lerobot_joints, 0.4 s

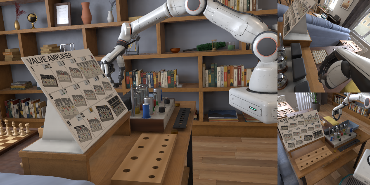R joints 43 51 57 15 78 -98, 668 -390 954, -9 9 -99, 93 37 -5, 16, tips 21 48 176, 34 86 178, 9 85 178, -15 61 80, -31 60 72. Torso joints 526. Base. Camera 699 1028 1178, -10 -98 -20, -99 12 -6
{"j1.pos": 43.0, "j2.pos": 50.8, "j3.pos": 57.2, "j4.pos": 14.6, "j5.pos": 77.8, "j6.pos": -97.9, "grip.pos": 12, "thumb_x.pos": 21.4, "thumb_y.pos": 47.9, "thumb_z.pos": 175.7, "index_x.pos": 33.7, "index_y.pos": 85.9, "index_z.pos": 178.0, "middle_x.pos": 8.6, "middle_y.pos": 84.5, "middle_z.pos": 177.9, "ring_x.pos": -14.6, "ring_y.pos": 60.7, "ring_z.pos": 79.5, "little_x.pos": -31.1, "little_y.pos": 59.8, "little_z.pos": 72.4, "t1.pos": 525.8, "forward.pos": 0.0, "left.pos": 0.0, "turn_left.pos": 0.0}

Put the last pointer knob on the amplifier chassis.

{"j1.pos": 42.4, "j2.pos": 39.1, "j3.pos": 71.0, "j4.pos": 17.6, "j5.pos": 63.4, "j6.pos": -78.5, "grip.pos": 1, "thumb_x.pos": 24.3, "thumb_y.pos": 74.2, "thumb_z.pos": 165.9, "index_x.pos": 31.0, "index_y.pos": 70.6, "index_z.pos": 172.8, "middle_x.pos": 8.1, "middle_y.pos": 71.5, "middle_z.pos": 171.8, "ring_x.pos": -14.8, "ring_y.pos": 60.6, "ring_z.pos": 79.7, "little_x.pos": -30.5, "little_y.pos": 59.7, "little_z.pos": 72.3, "t1.pos": 525.7, "forward.pos": -0.1, "left.pos": 0.0, "turn_left.pos": 0.0}
